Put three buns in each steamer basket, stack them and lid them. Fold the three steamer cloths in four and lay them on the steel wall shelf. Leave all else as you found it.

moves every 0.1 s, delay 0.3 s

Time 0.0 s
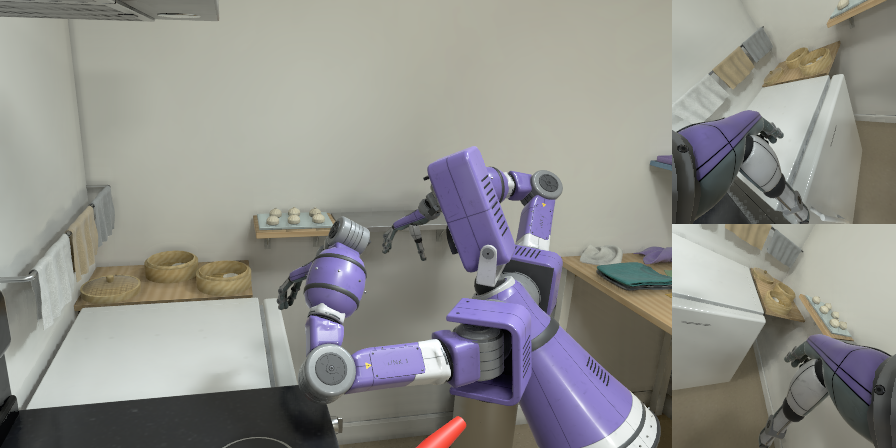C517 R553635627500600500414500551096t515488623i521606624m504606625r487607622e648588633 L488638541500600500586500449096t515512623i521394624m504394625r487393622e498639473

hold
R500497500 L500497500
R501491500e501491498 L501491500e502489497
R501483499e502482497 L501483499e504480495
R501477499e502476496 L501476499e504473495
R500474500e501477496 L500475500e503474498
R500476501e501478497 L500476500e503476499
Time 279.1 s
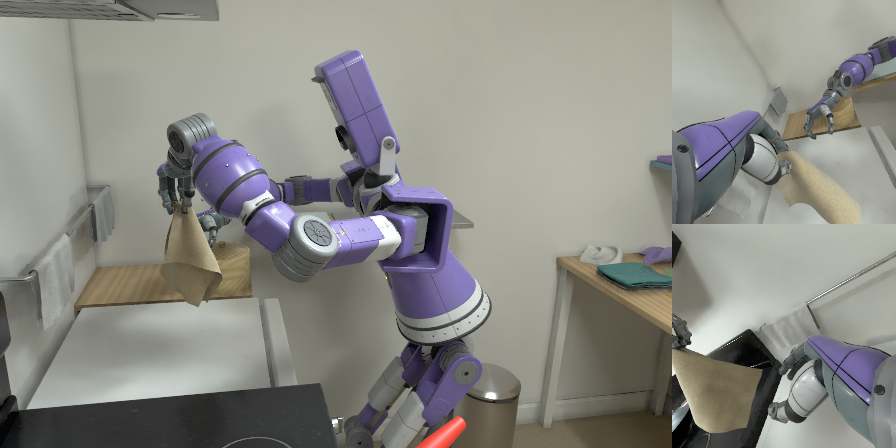C517 R415615582518537409402500480045t515517624i521577625m504577625r487577622e474605691 L421579535497598519560517422000t515456621i521443625m504445624r487447622e487581481

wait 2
L501500501500501500500
L503500501500503500500
L505499502500505500500
L507499503500507500500
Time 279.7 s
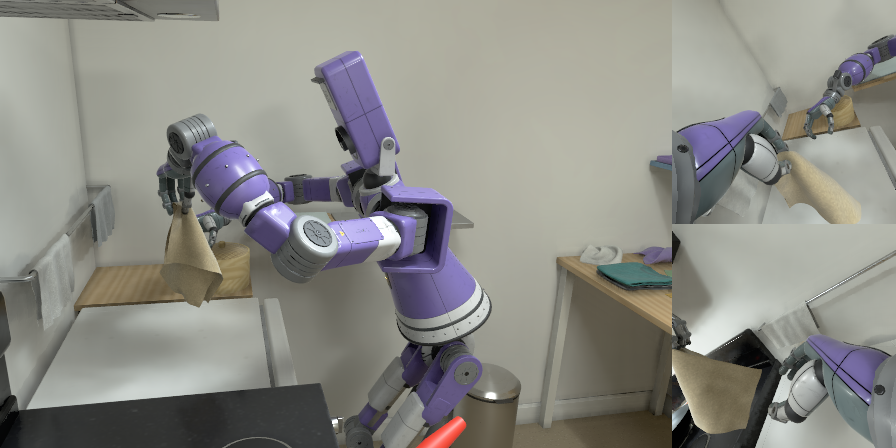C517 R415615582518537409402500480045t515517624i521577625m504577625r487577622e474604692 L421579535497598519560517422000t515456621i521443625m504445624r487447622e487581481

L509499504500510500500
L511499505500512500500
R499498499500499500500 L512498505500513500500
R497495498500497500500 L514497505500514500500e498497503
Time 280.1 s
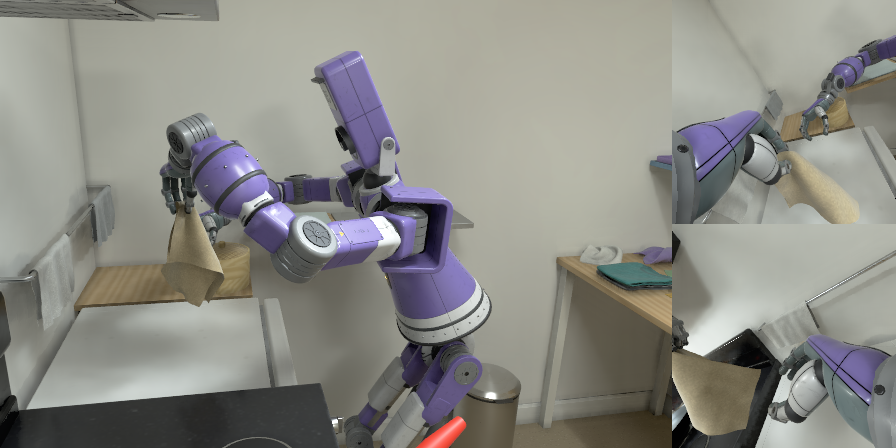C517 R415615582518537409402500480045t515517624i521577625m504577625r487577622e474604692 L424578536498598519553517417000t515456621i521443625m504445624r487447622e487582481

R494491498500494499500 L513497505500513500500
R492488497500492499500 L513497505500513500500
R491485495499490499500 L513499506500514499500
R489480494499488500500 L513498505500514500500
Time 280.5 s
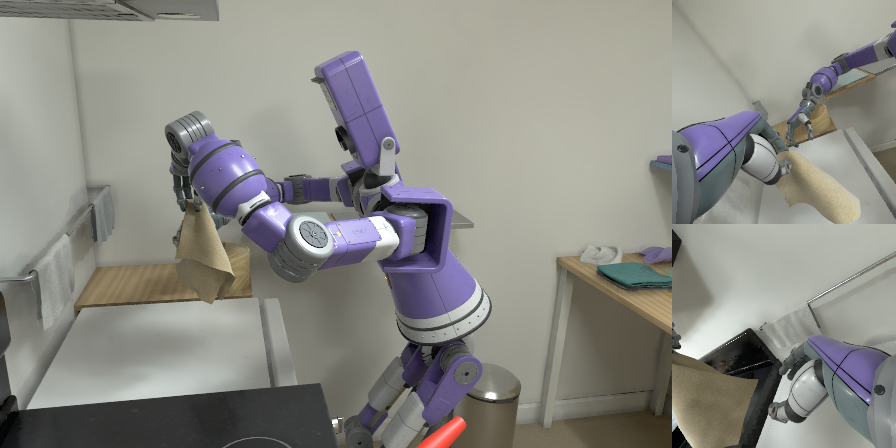C517 R415615582520537410402500478045t515517624i521577625m504577625r487577622e473604691 L428578538501598519539517409000t515456621i521443625m504445624r487447622e486581482

R488479494499486500500 L512499505500513500500
R489479493499486500500 L512499505500513500500
R491480490499485500500 L513498505500513500500
R493482488499485500500 L513498505500514500500
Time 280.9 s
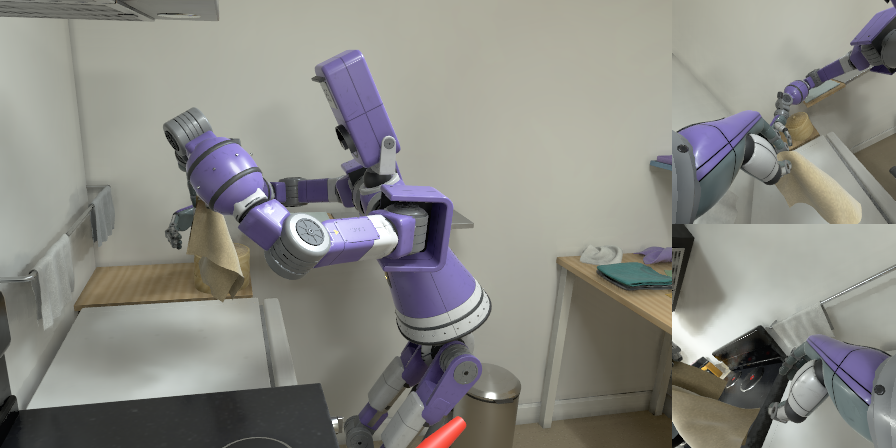C517 R411607580535536414407501462045t515517624i521577625m504577625r487577622e466606682 L434577541505598519518517403000t515456621i521443625m504445624r487447622e483581485

R497484486499486499500 L513498505500514499500
R502485483499486499500 L513498506500514499500
R507487479499486499500 L512498506499512500500
R512492475499486499500 L510499504499510500500
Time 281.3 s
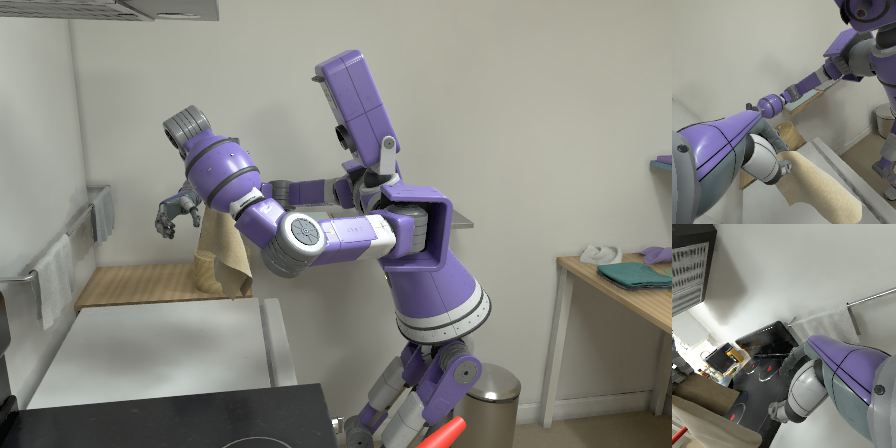C517 R409600576551535422416500446045t515517624i521577625m504577625r487577622e460606673 L439576543508598518502517402000t515456621i521443625m504445624r487447622e482581487

R515494473499487499500 L508498503500508500500
R517495473499487499500e489496476 L506499503500506500500
R516496475499488499500e491495477 L503499502500504500500e500497500
R514498478499489499500 Le501497499
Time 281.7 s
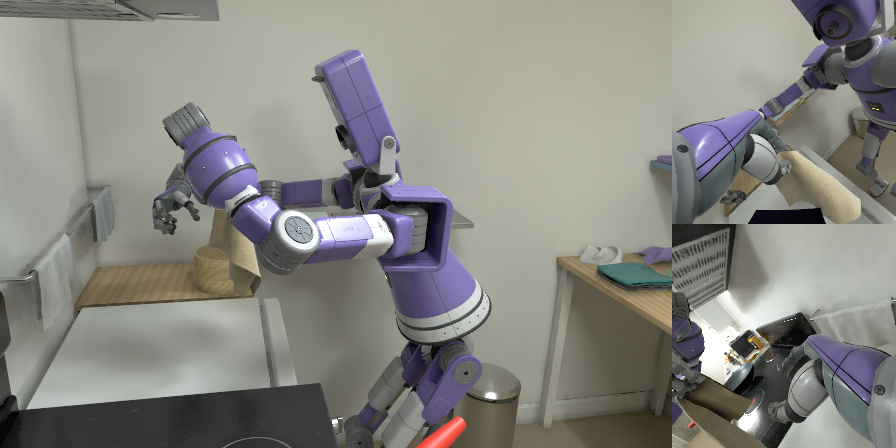C517 R412595569567533433429501430045t515517624i521577625m504577625r487577622e454604661 L444575545511598515485517403000t515456621i521443625m504445624r487447622e479581489

R511496482499492500500
R509500486500494500500 L500501500
R505498492500497500500
hold
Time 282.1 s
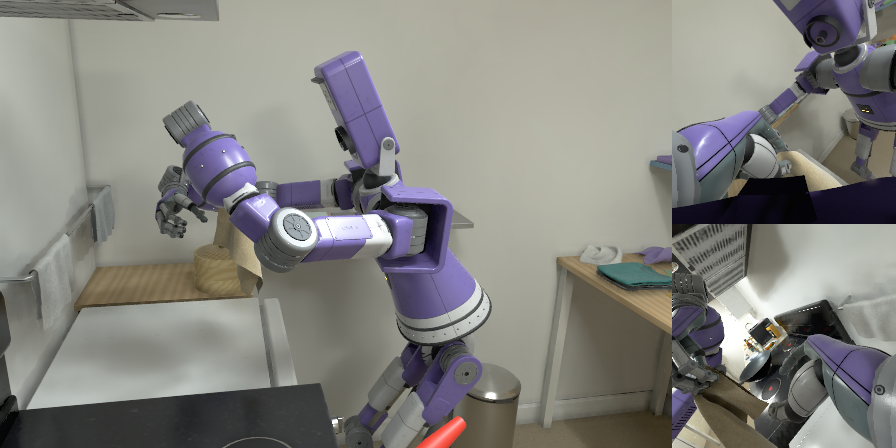C517 R420593558579531446444500417045t515517624i521577625m504577625r487577622e450603649 L445575546512598514479517404000t515456621i521443625m504445624r487447622e478581490

R500500500
R500500500500500500500
hold
R500500500
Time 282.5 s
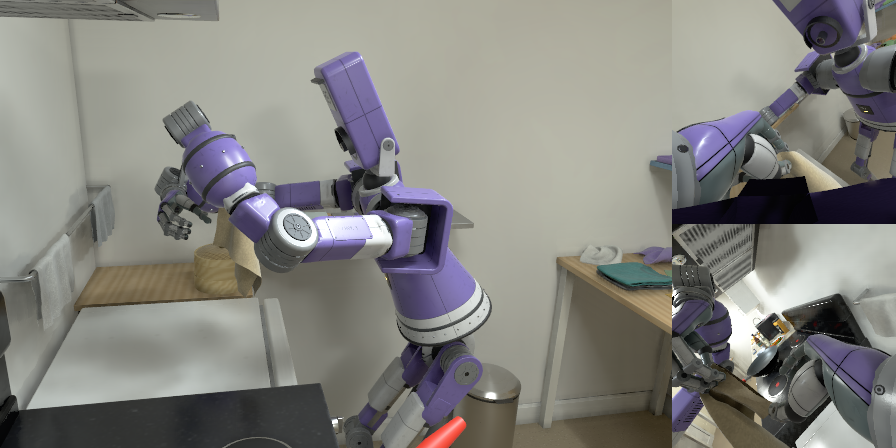C517 R422593555581531450447500415045t515517624i521577625m504577625r487577622e449602647 L446575546512598514479517404000t515456621i521443625m504445624r487447622e478580490

hold
hold
hold
hold
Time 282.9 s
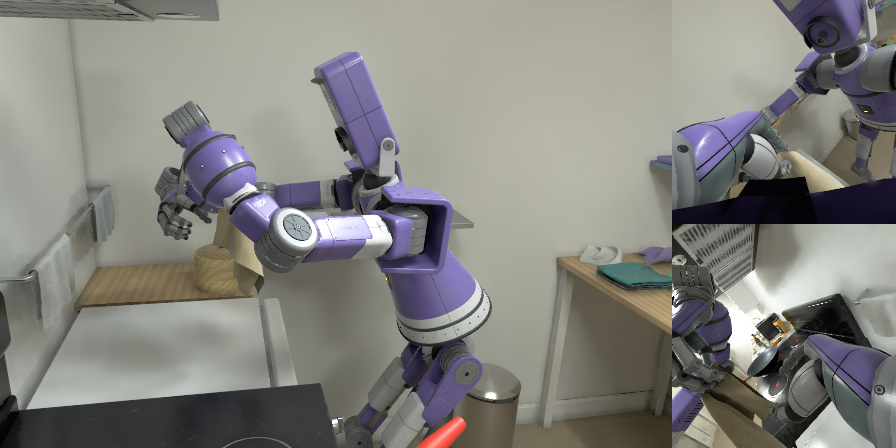C517 R422593555581531450447500415045t515517624i521577625m504577625r487577622e449602647 L446575546512598515479517404000t515456621i521443625m504445624r487447622e479580490

hold
hold
hold
hold
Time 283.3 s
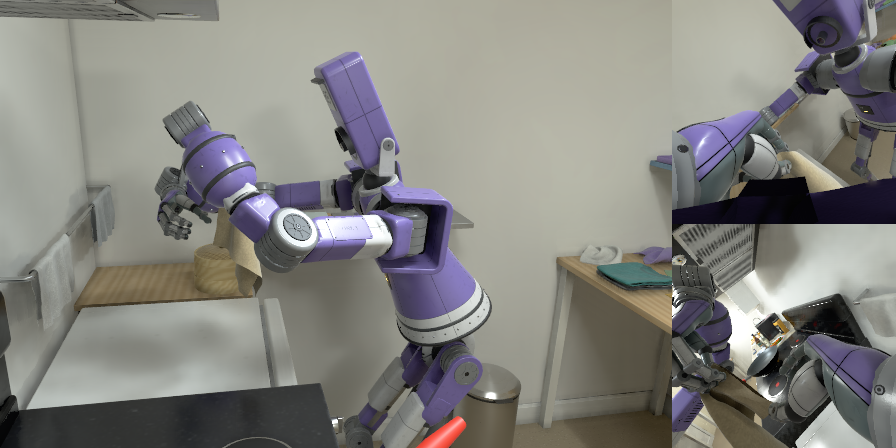C517 R422593555581531450447500415045t515517624i521577625m504577625r487577622e449602647 L446575546512598515479517404000t515456621i521443625m504445624r487447622e479580490

hold
hold
hold
hold
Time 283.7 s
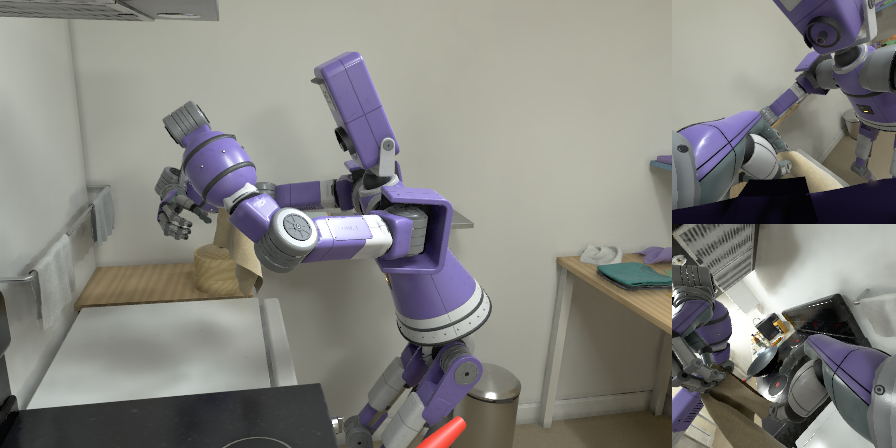C517 R422593556581531450447500415045t515517624i521577625m504577625r487577622e449602647 L446575546512598515479517404000t515456621i521443625m504445624r487447622e479580490

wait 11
R503502498500499500500
R507503497500498500500t500501500i500499500r500499500
R511504494500497499500m500499500
R513505493499497499500m500500501
R516506492499496499500t500505500i499497500m500499500
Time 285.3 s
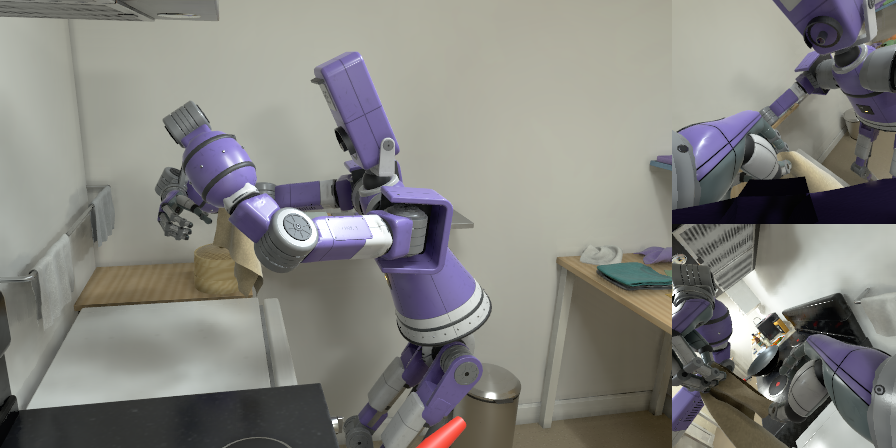C517 R423593555581531450448500415045t515517624i521577625m504577625r487577622e449603647 L446575546512598515479517404000t515456621i521443625m504445624r487447622e479580490

R516506493499496499500t500501500i500498500m500498500r500499500
R516505493500496499500t500503500i500498500
R516505492500496499500t500499500m500498500r500498500
R516505492500496499500
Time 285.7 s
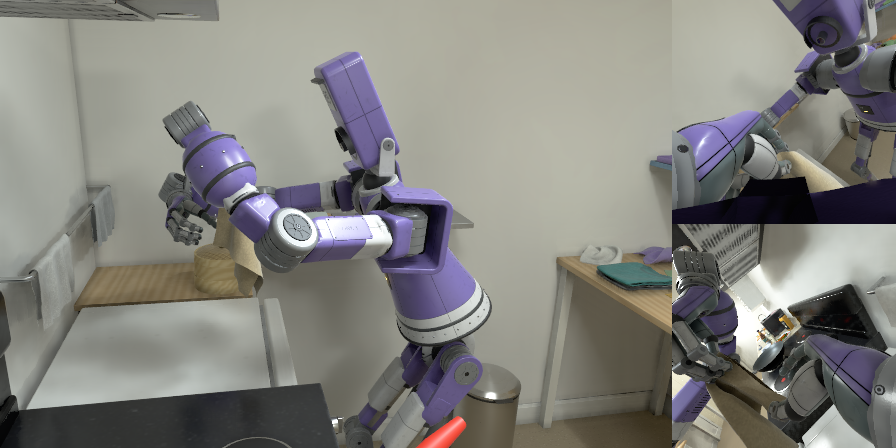C517 R429595553584530454452500412040t515520624i521575625m504576626r487576622e450605646 L446575546512598515479517404000t515456621i521443625m504445624r487447622e479580490

R516505492499496499500t499500500i500499500e501503499
R513505493
R509503495500498500500
R504502498
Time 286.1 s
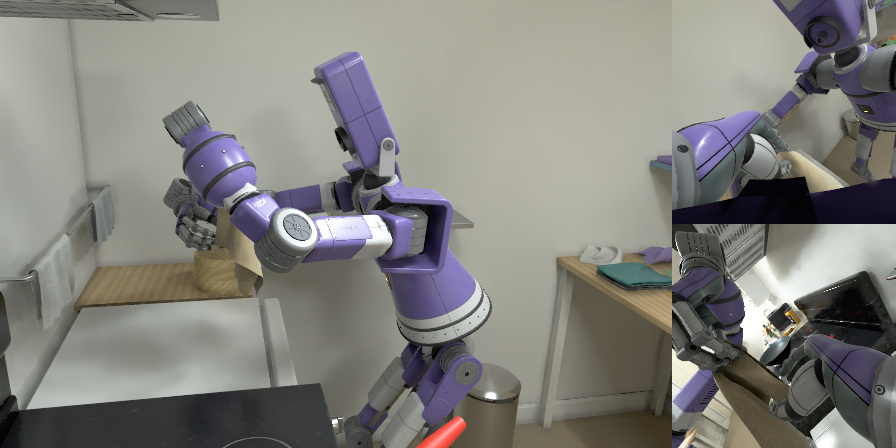C517 R436597550587528459457501410039t515520624i521574625m504574625r487574622e450608645 L446575546512598515479517404000t515456621i521443625m504445624r487447622e479580490

Rt501500500
hold
hold
hold
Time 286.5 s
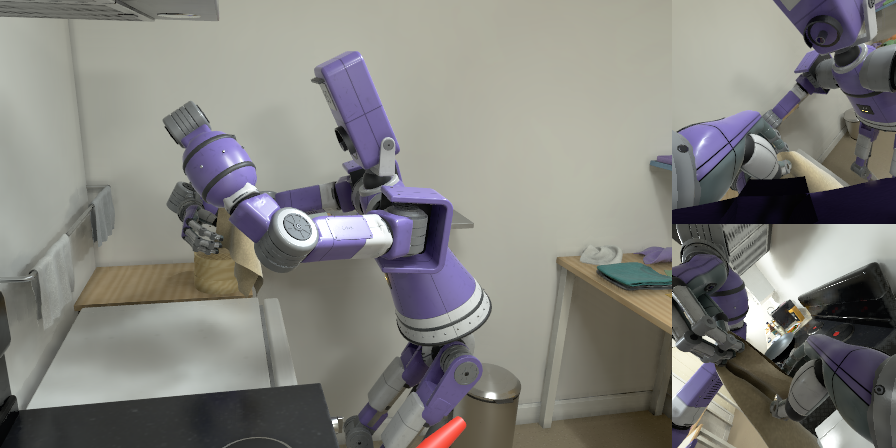C517 R439598548588528461459500409038t515520624i521573625m504574625r487574622e450609645 L446575546512598515479517404000t515456621i521443625m504445624r487447622e479580490

Rt500504500i500495500m500495500r500495500
hold
Rt500504500i500495500m500495500r500495500
Rt500504500i500495500m500495500r500495500
Rt500504500i500495500m500495500r500495500
Rt500504500i500494500m500495500r500495500
Rt500504500i500494500m500495500r500495500
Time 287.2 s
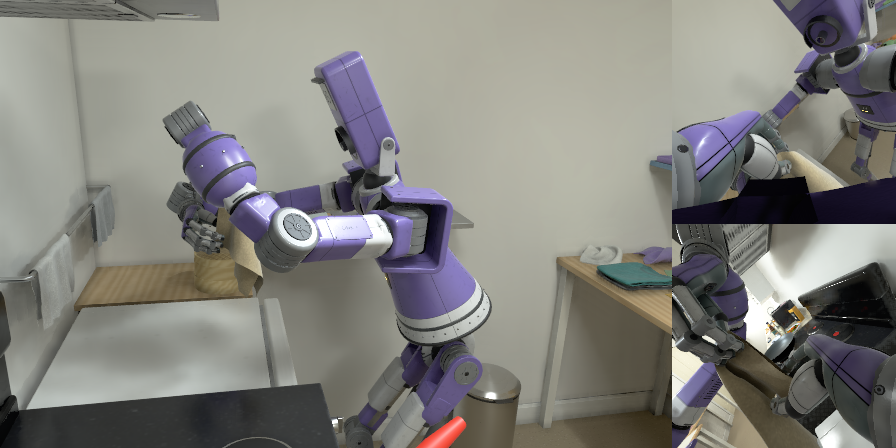C517 R439598548588528461459500409029t515524624i521567625m504568625r487569622e450609645 L446575546512598515479517404000t515456621i521443625m504445624r487447622e479580490

Rt499504500i500494500m500495500r500495500
Rt499504500i500494500m500495500r500494500
Rt500504500i500494500m500495500r500494500
Rt500505500i500494500m500495500r500494500
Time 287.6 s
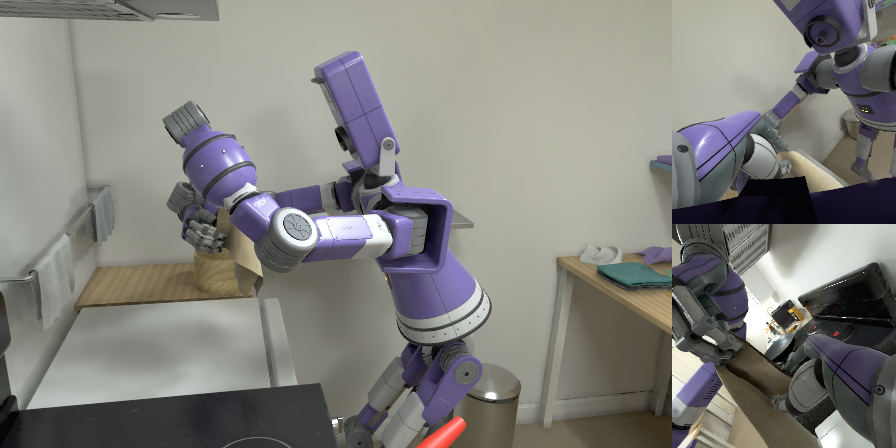C517 R439598548588528461459500409017t516529624i521560626m504562625r487562622e450609645 L446575546512598515479517404000t515456621i521443625m504445624r487447622e479580490

Rt500505500i500494500m500494500r500494500
Rt500505500i500493499m500494500r500494500
Rt500505500m500494500r500494500
Rt500505500i500496499m500494500r500495500
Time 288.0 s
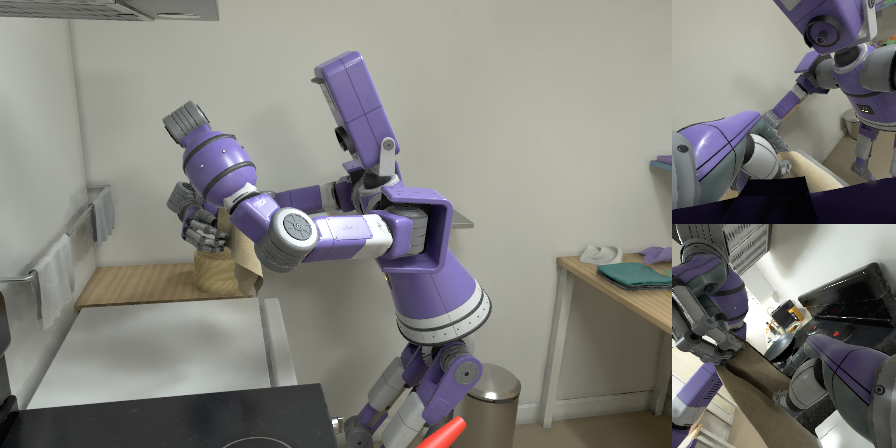C517 R439598548588528461459500409005t515534624i521553626m504556626r487555622e450609645 L446575546512598515479517404000t515456621i521443625m504445624r487447622e479580490

Rt500507499
Rt501510497i499494498m500496498
Rt501517494i498490496m501495496
Rt502522492i498486495m501493496
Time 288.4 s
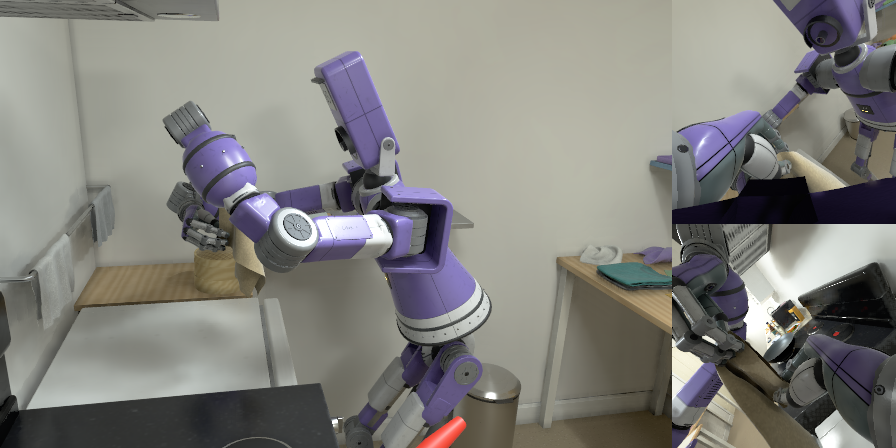C517 R439598548588528461459500409000t515536626i522550626m504550627r487548622e450609645 L446575546512598515479517404000t515456621i521443625m504445624r487447622e479580490

hold
hold
hold
hold
